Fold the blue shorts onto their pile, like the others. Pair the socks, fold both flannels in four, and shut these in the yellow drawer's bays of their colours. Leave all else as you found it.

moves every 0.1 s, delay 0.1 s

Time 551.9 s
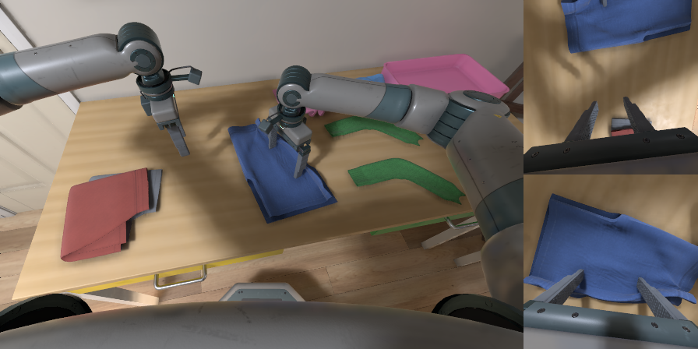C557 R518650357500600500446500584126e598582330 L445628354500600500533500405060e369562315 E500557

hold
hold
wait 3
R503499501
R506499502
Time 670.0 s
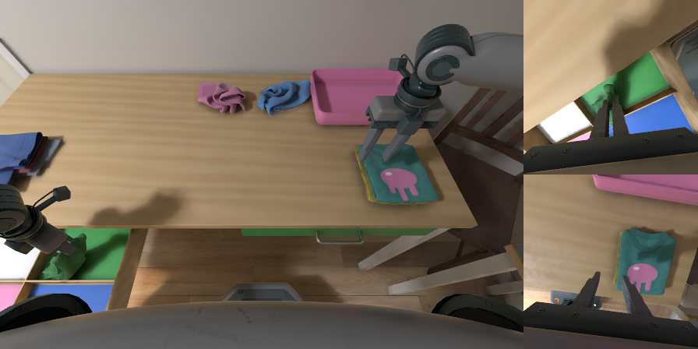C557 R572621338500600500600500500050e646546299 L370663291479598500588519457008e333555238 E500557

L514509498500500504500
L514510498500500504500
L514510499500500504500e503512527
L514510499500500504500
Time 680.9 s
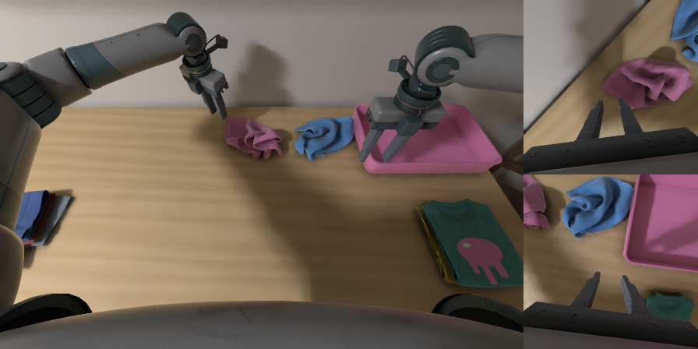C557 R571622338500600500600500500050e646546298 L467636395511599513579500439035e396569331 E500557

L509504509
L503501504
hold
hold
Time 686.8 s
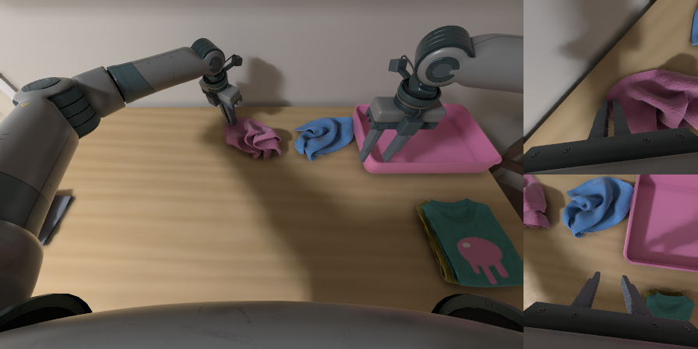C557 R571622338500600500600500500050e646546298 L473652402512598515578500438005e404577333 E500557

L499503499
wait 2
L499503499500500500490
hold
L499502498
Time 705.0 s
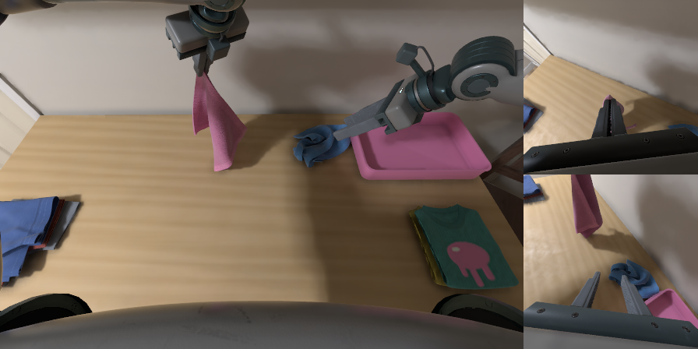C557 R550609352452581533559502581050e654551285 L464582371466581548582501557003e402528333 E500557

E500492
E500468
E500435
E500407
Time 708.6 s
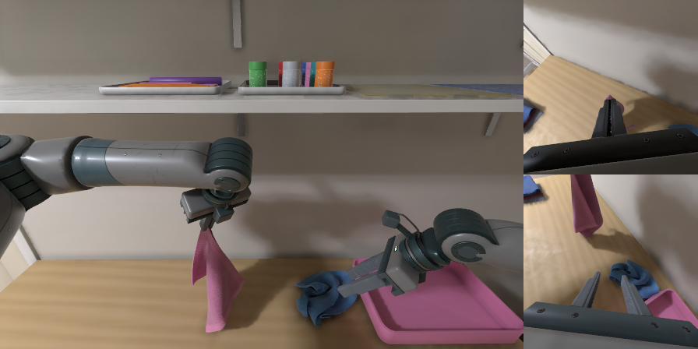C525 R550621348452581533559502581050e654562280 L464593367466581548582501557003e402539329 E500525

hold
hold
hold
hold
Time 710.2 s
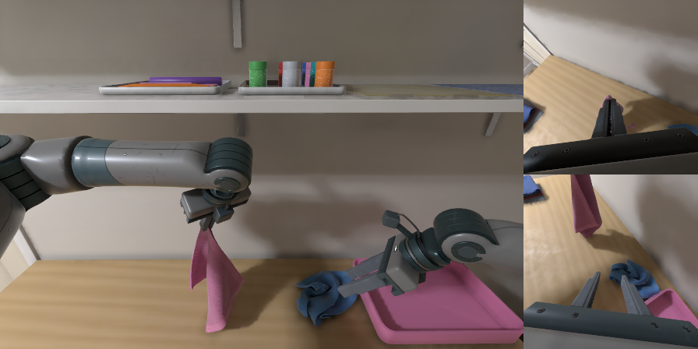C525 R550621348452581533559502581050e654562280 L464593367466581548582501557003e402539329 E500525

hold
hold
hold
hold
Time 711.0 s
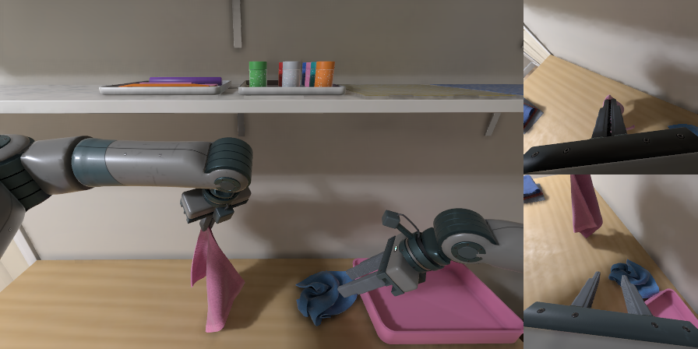C525 R550621348452581533559502581050e654562280 L464593367466581548582501557003e402539329 E500525

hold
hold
R494501503501498502500
R489504508503497503505
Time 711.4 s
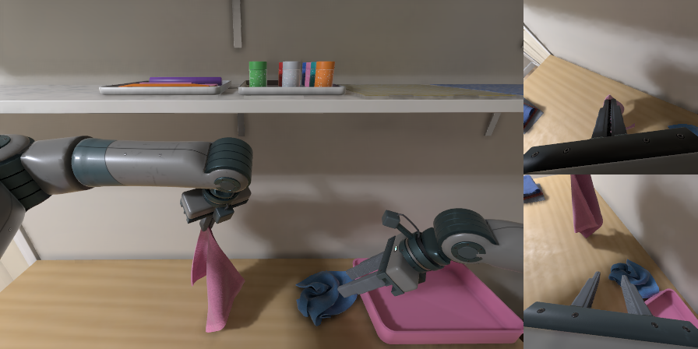C525 R550621348452581533558502581050e654563281 L464593367466581548582501557003e402539329 E500525

R482508514504495506500
R478511519505493507500
R474512521505492508500
R472512521506492509500
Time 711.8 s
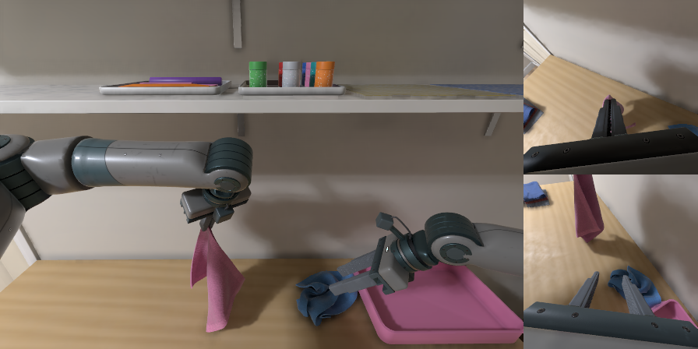C525 R544624353444576532553502585055e652567285 L464593367466581548582501557003e402539329 E500525

R472511519506492509500
R472511517506492509500
R473510516506492509500
R472510515506492509504
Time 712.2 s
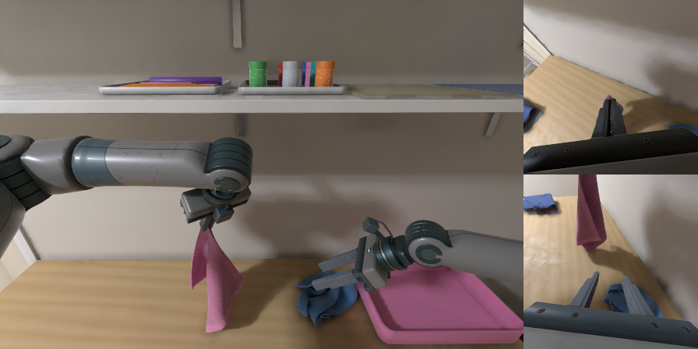C525 R534629360433567531543502590055e648573291 L464593367466581548582501557003e402539329 E500525

R471510514506492509500
R470510512505491509500
R470510509504489510500
R470510508503487511500
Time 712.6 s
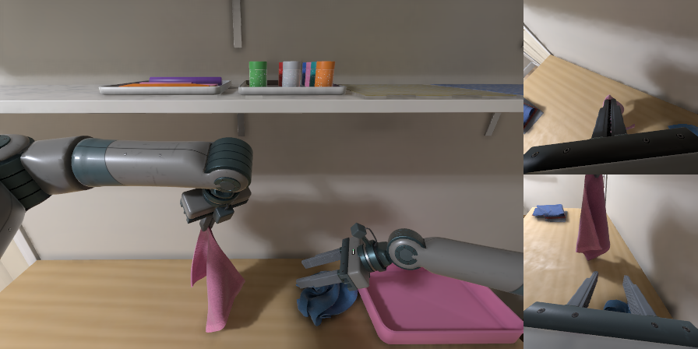C525 R524633365423558526533500595059e642582297 L464593367466581548582501557003e402539329 E500525

R469510506503486511500e475541516
R468510505503486511500e472543516
R469508504503487510500e471540514
R472507502502488509500e471537512
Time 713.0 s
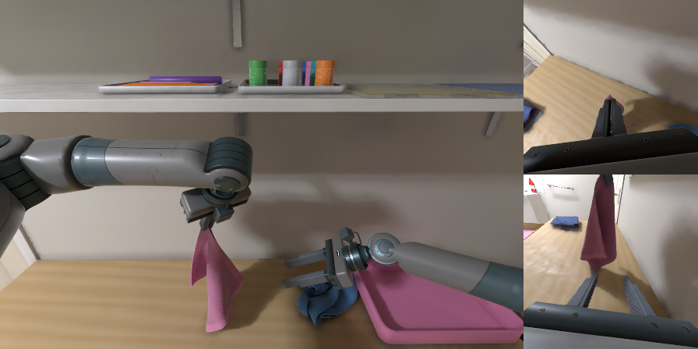C525 R513636368412546514516501599059e633595302 L464593367466581548582501557003e402539328 E500525

R478504501502491507500e475528510
R484503500501493506500e481521508
R491501500e488512505
hold
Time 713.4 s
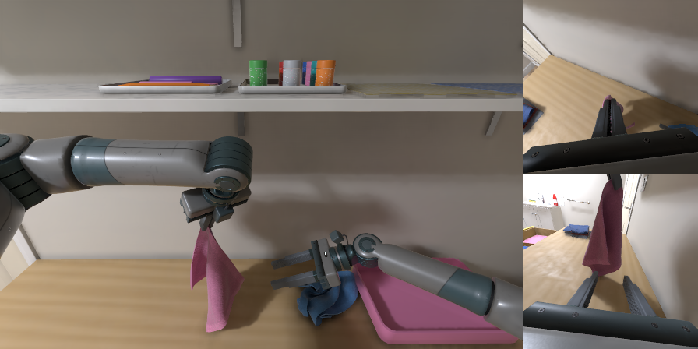C525 R506638369407538504504500600059e626603304 L465593367467581548582501557003e402539328 E500525

hold
hold
hold
hold
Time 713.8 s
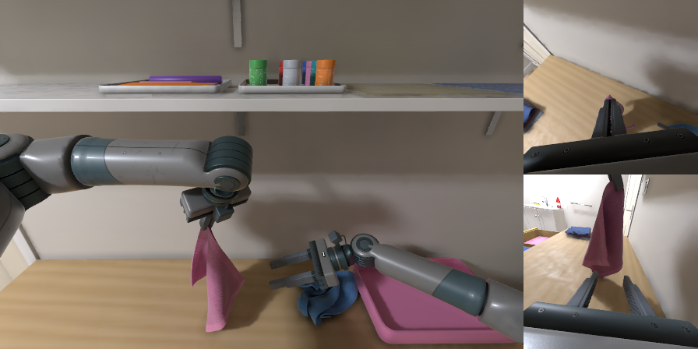C525 R506638369407537504504500600059e626604304 L465593367467581548582501557003e402539328 E500525

hold
hold
hold
R494500499
R487501498
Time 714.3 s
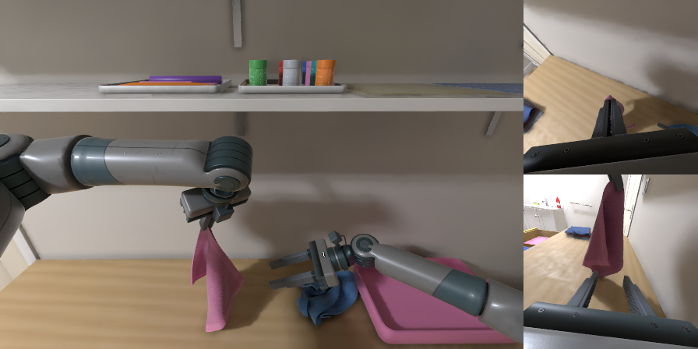C525 R506639369407537504504500600059e626604304 L465593367467581548582501557003e402539328 E500525

R478502497
R472502497501500499503
R468502496
R468502497500500500496e480501515
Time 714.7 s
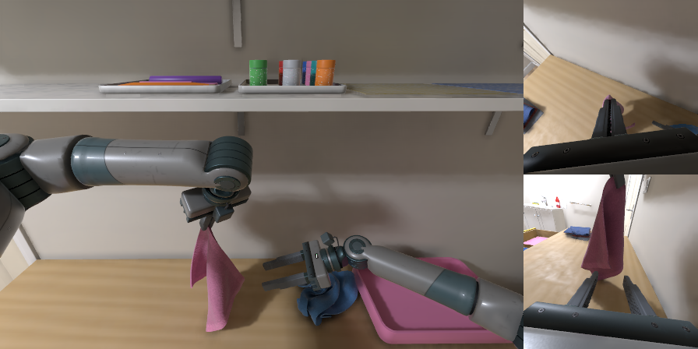C525 R498640368407538504504500600062e621605308 L464593367466581548582501557003e402539328 E500525

R468503496500500500500
R470503497
R472504496
R476502496
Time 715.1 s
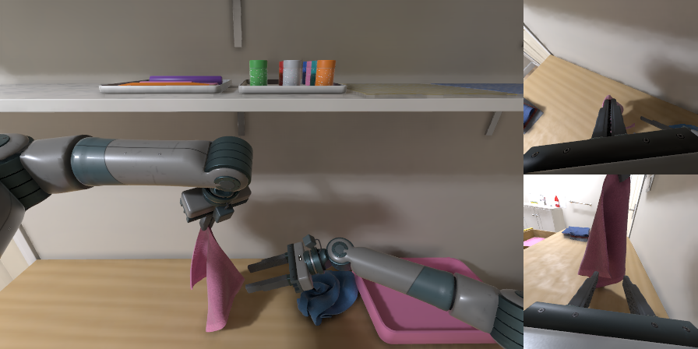C525 R486641367407538504504500600057e615605312 L465593367466581548582501557003e403539328 E500525

R480502497
R485501497
hold
hold
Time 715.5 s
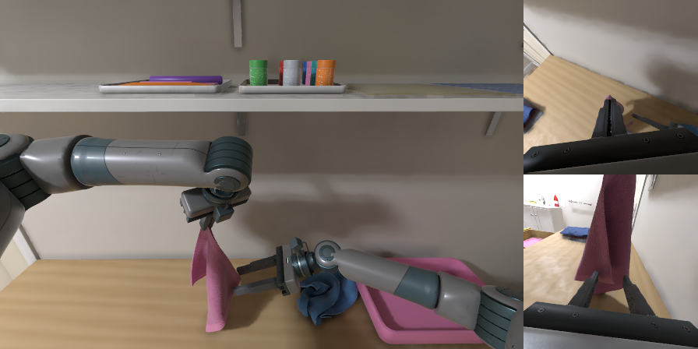C525 R480642366407538504504500600057e611606314 L465593367467581548582501557003e403539328 E500525

hold
hold
hold
hold
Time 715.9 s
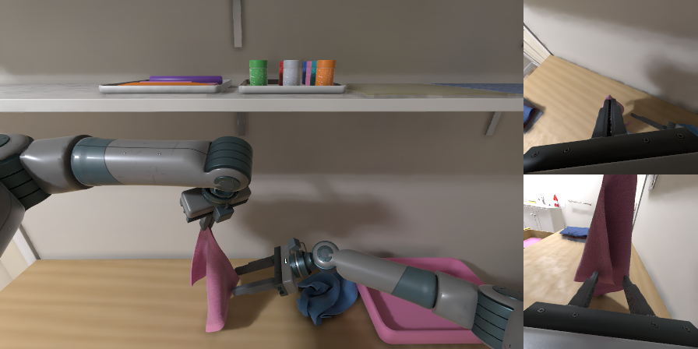C525 R480642366408538504504500600057e611606314 L465593367467581548582501557003e402539328 E500525

hold
hold
hold
hold
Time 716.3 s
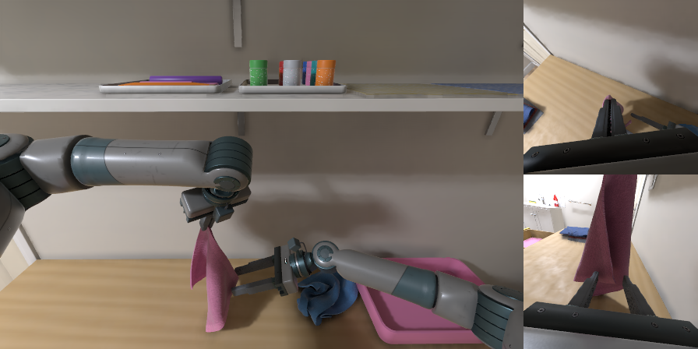C525 R480642366408538504504500600057e611606314 L465593367467581548582501557003e403539328 E500525

hold
hold
R499499499500497500500
R498499498500494500500
R496499498500490500500
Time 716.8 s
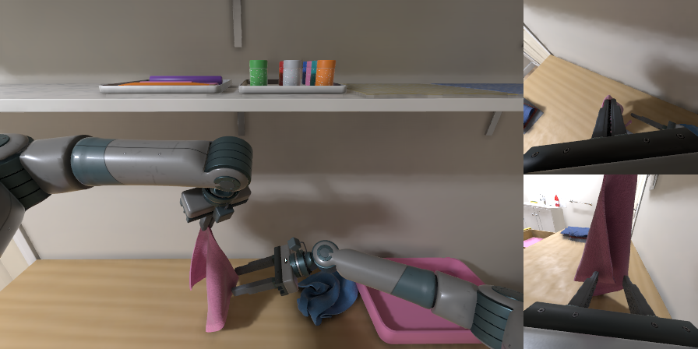C525 R480642366407538500499500600057e610607315 L465593367467581548582501557003e402539328 E500525

R496500498500487500500
R496499498500486500500e475502512
R496499498500485500500
R497498498500485500500
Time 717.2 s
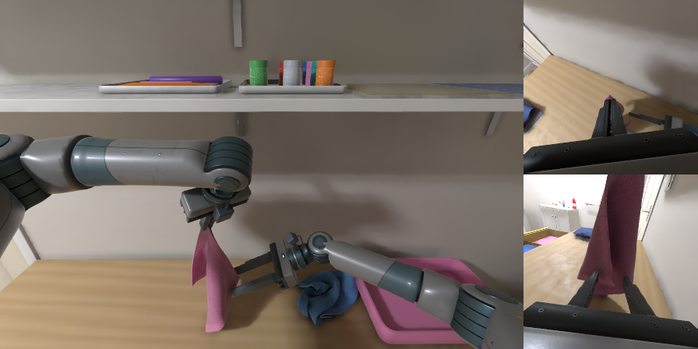C525 R479642366409538483482500598057e603608318 L465593367466581548582501557003e403539328 E500525

R497499498500485499500
R497498498500485499500
R497498498500485500500
R497498498500487500500
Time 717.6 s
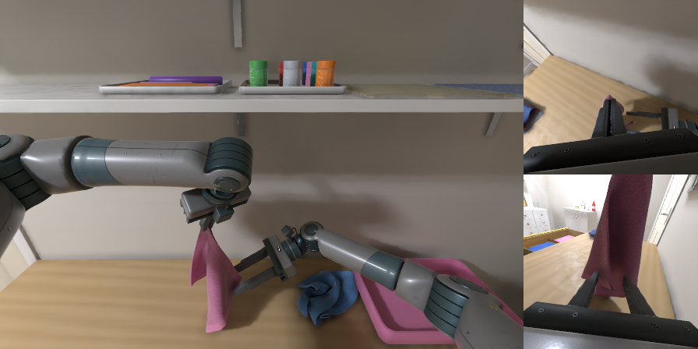C525 R478642366413538469466500594057e592607323 L465593367466581548582501557003e403539328 E500525

R498499498500488500500
R499498498500491500500
R499498498500493500500
hold
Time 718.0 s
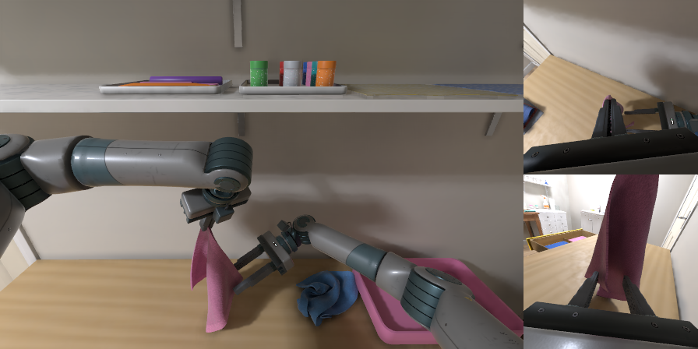C525 R478642365417537458455500589057e584606326 L465593367467581548582501557003e403539328 E500525

hold
hold
hold
hold
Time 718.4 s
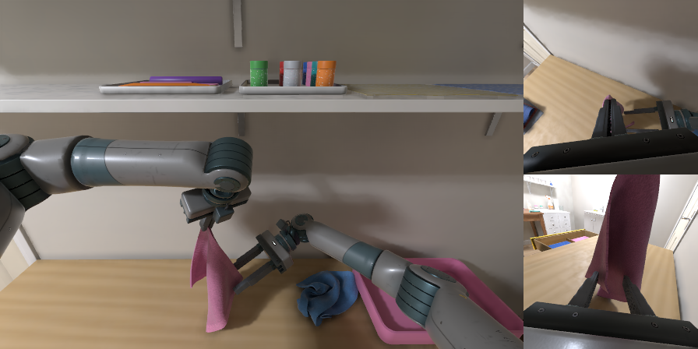C525 R477642365418538457454500589057e583606326 L465593367467581548582501557003e403539328 E500525

hold
hold
hold
hold
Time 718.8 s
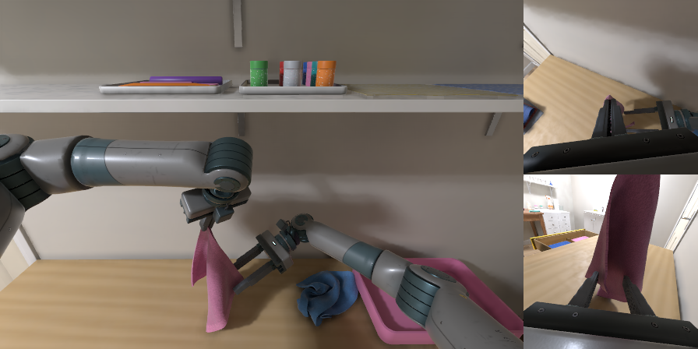C525 R477642365418538457454500589057e583606326 L465593367467581548582501557003e403539328 E500525

hold
R502499497500499500485
R504499495500499500471
R505498494
R506498494500500500460
R506498494500500500460
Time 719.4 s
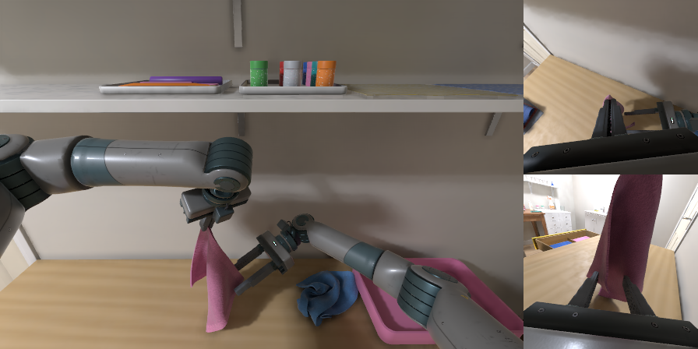C525 R479642364418538456453500588057e585606326 L465593367467581548582501557003e403539328 E500525

R506498493500500500460
R505498493500500500476
R505498494e507498499
R503498495
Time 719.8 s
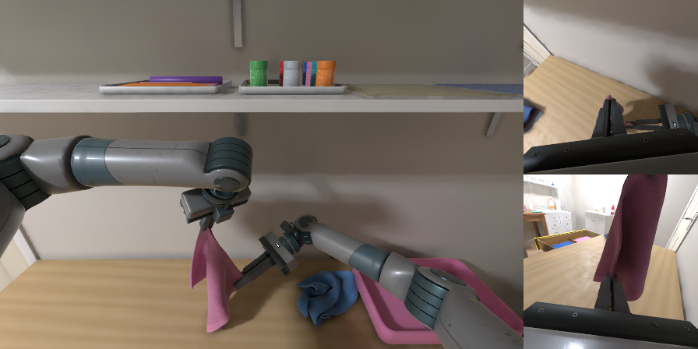C525 R481642362418538456453500588003e588606325 L465593367467581548582501557003e403539328 E500525

hold
R500499498
hold
hold
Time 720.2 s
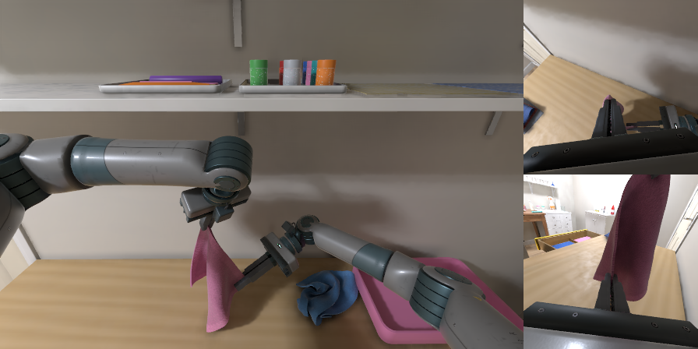C525 R481641362418538456453500588003e589605325 L465593367467581548582501557003e403539328 E500525

hold
hold
hold
hold
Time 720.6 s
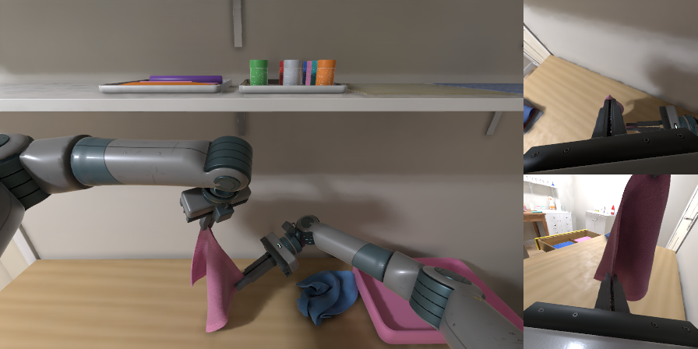C525 R481641362418538456453500588003e589605325 L465593367467581548582501557003e403539328 E500525

hold
hold
hold
hold
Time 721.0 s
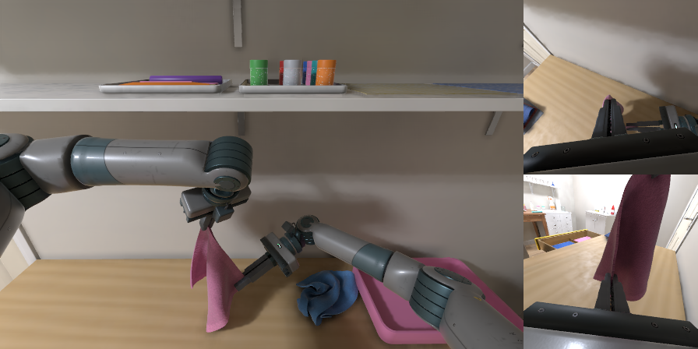C525 R481641362418538456453500588003e589605325 L465593367467581548582501557003e403539328 E500525

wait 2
R501497498501501496500 L497501497499497499500e498499499
R501494497502503493500 L494504494498494497500e494497497
R502490495504505488500 L489506492497490494500e489493494
R502488493504506485500 L487508490496488492500e486490492
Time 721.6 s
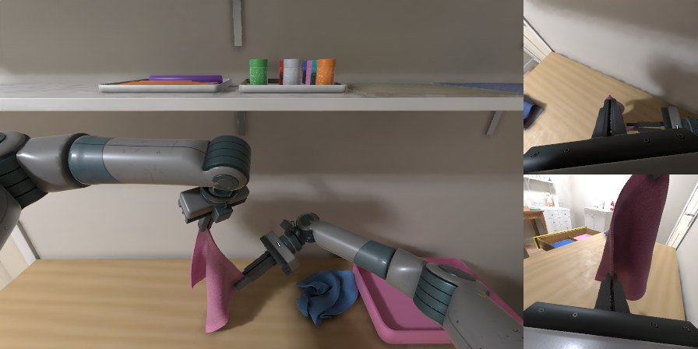C525 R481640361420544460456502590003e592601325 L463594366466583544579499561003e401537327 E500525

R502486493505506483500 L485508490496486491500e484488490
R503486493504506483500 L484509489496486491500e484488489
R504486493504507483500 L485510489495486491500e484490489
R505486493504507482500 L485510490495486491500e483497490
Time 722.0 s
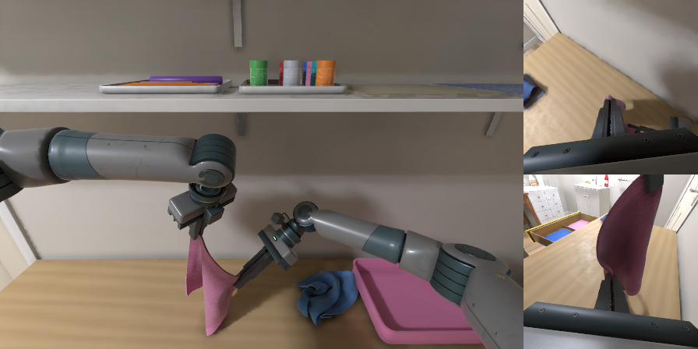C525 R482635359428562469464505593003e598588328 L457598362469589534567495574003e395533323 E500525

R505485492505507482500 L485510490495486491500
R505485493505506482500 L485509489495485491500
R505485492504506482500 L485508489496485491500
R505485492504506482500 L486508489496486491500
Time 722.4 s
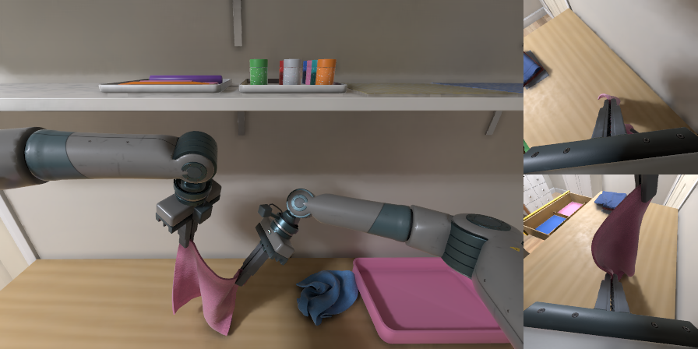C525 R484630357441578478473507596003e598573330 L452601359474594524552493585003e388535320 E500525

R505485492504506482500 L486509489496486492500
R504484493504506482500e480455507 L486509489495486492500
R505484493504507482500 L487509489495485492500
R506484493505507482500 L488509490495486491500
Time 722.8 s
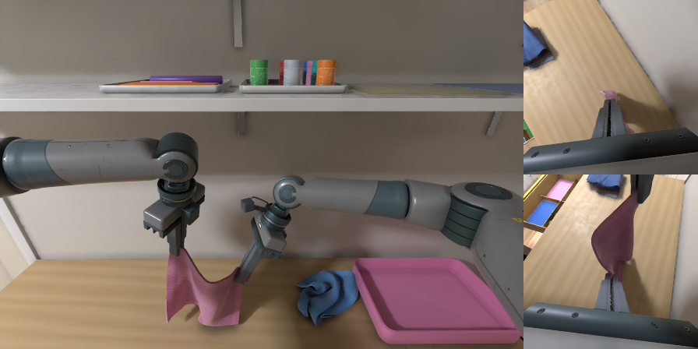C525 R485626354459590486482507598003e592557333 L447606356481597514536493593003e380539317 E500525

R507484493505507482500 L488509489496486491500
R507483492505506482500 L487508490496486491500
R506483492504506482500 L487508489496485491500
R506483492504506482500 L488509490495486491500
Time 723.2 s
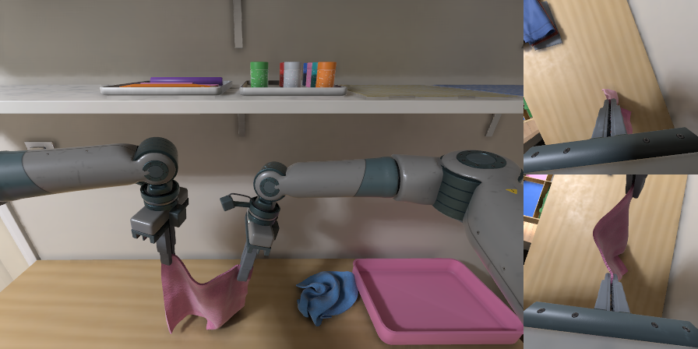C525 R488621352478597494491504600003e584544333 L443609352490599507518495598003e373544312 E500525

R506484493504506484500e468467498 L488507491496487492500
R506485493504506486500 L489506492496489493500
R506489494503505489500 L492505494497491495500
R505491495502503491500 L495503495498493497500
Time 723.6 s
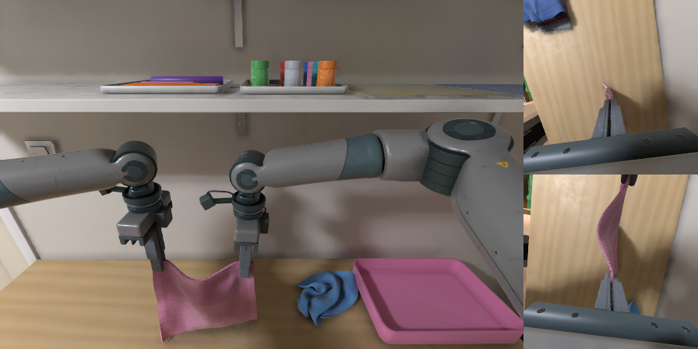C525 R489616350493600499497501600003e576534333 L438611350498600501504499600003e366547307 E500525

R501498500500500500500 L503497500501502501500
hold
R501499499
hold
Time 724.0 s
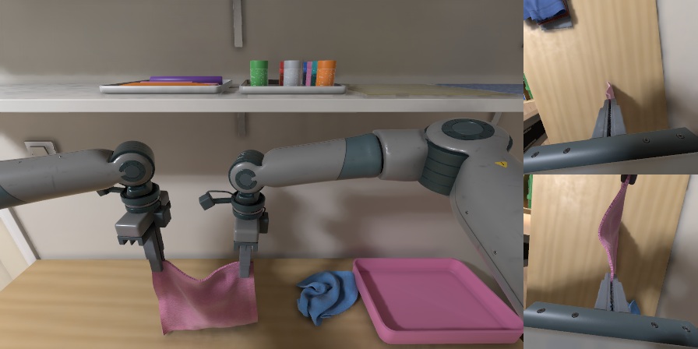C525 R489616350493600498497501600003e575534333 L439611350498600501506499600003e367547307 E500525

hold
Re500506502
Re501511503
Re502515504
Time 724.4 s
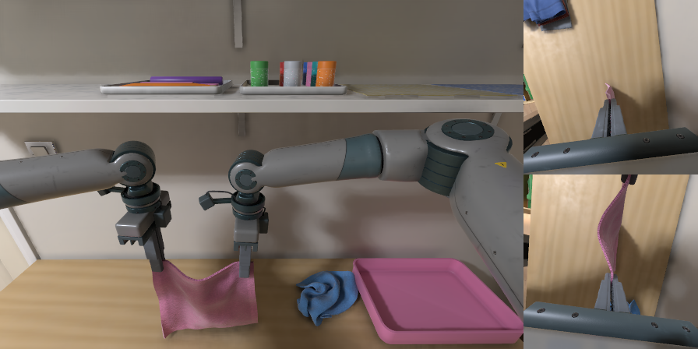C525 R489616350493600499497501600003e576536333 L439611350498600502506499600003e367547307 E500525

hold
hold
hold
hold
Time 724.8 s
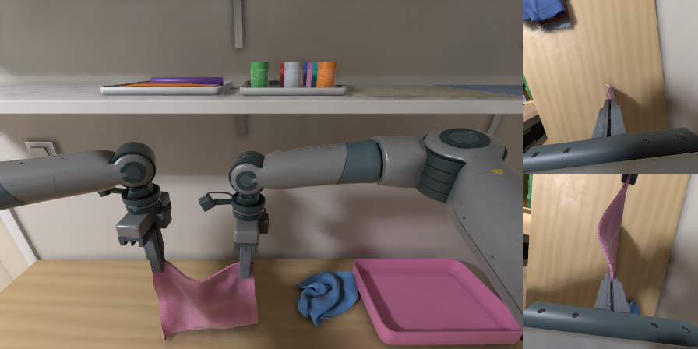C525 R489617350493600498497501600003e577538334 L439612350498600501506499600003e367547307 E500525

hold
hold
E500505
E500524
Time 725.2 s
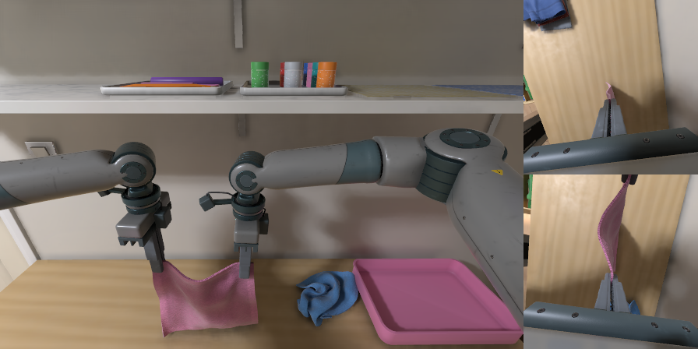C526 R489616350493600498497501600003e577538334 L439611350498600501506499600003e367547307 E500526

E500549
E500566
E500561
hold
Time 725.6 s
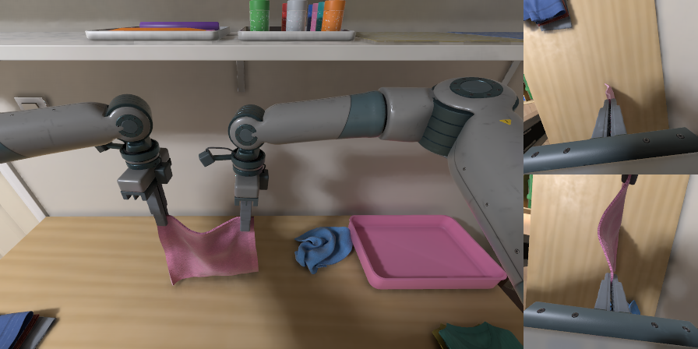C539 R489612351493600498497501600003e577533335 L439606351498600502506499600003e367542308 E500538

hold
hold
hold
hold
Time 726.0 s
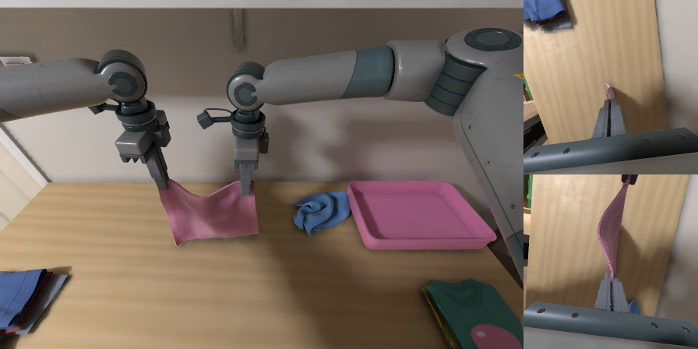C542 R489610352493600498497501600003e577531335 L439605352498600502506499600003e367541309 E500542

hold
hold
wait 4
R501498499e499504500 L501498499e502504502
Re499506499 Le503506501
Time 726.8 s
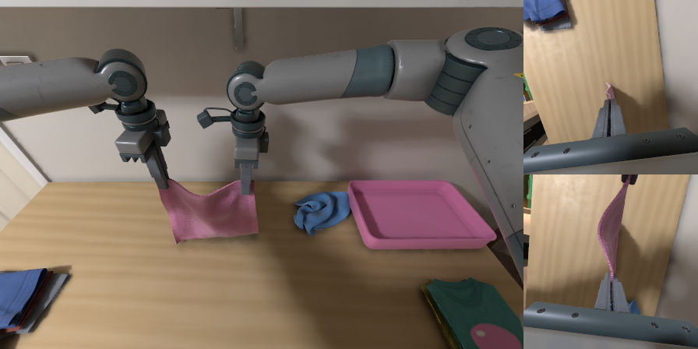C542 R489610352493600498497501600003e577532335 L439605352498600502506499600003e367541309 E500542

Re500509498 Le503508501
Re500510498 Le503509501
Re499510498 Le504510501
Re499511497 Le504511501
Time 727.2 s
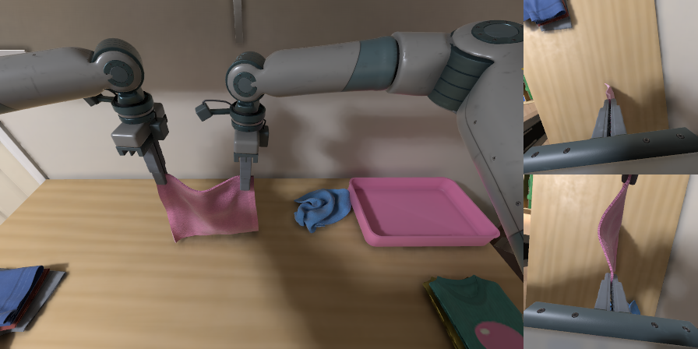C542 R489605352493600499497501600003e577529334 L439600352498600501506499600003e367538308 E500542

Re499512497 Le504513501
Re499512497 Le504513501
Re499512497 Le505512501
Re498513497 L501498499500500501500e505512501
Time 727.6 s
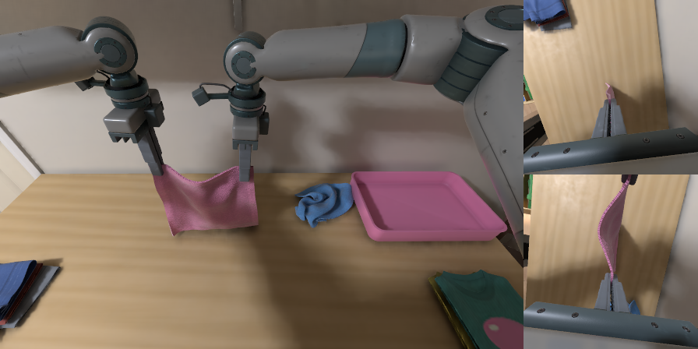C542 R489597352493600499497501600003e577525333 L439592352498600502506499600003e368535308 E500542

Re498514496 L501499499e505513501
Re498514496 Le505514501
Re498514496 Le504514500
R501500499e498512497 L501499499e504512500
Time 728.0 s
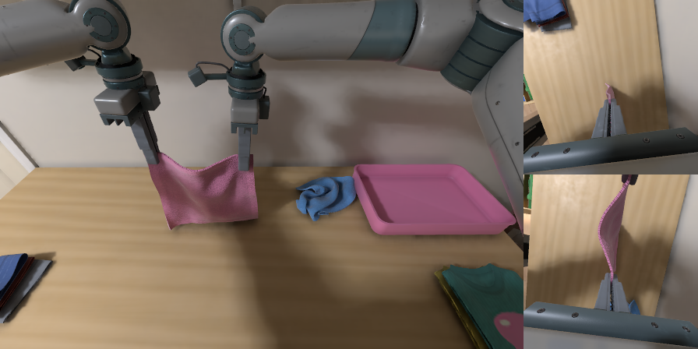C542 R489588352493600499497501600003e576520331 L439583352497600502506499600003e369530308 E500542

Re498509498 Le503509501
hold
hold
hold
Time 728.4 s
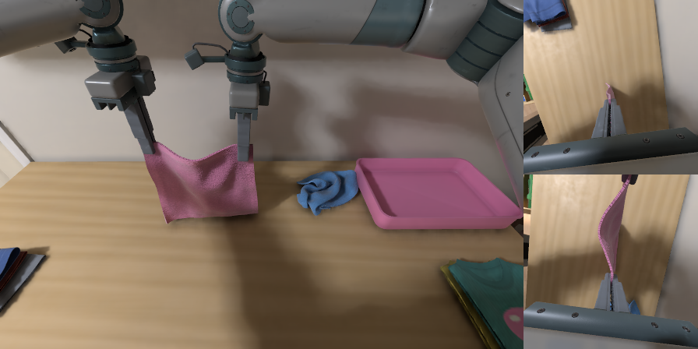C542 R489583352493600498497501600003e576517330 L439578352497600502506499600003e370527308 E500542

hold
hold
hold
hold
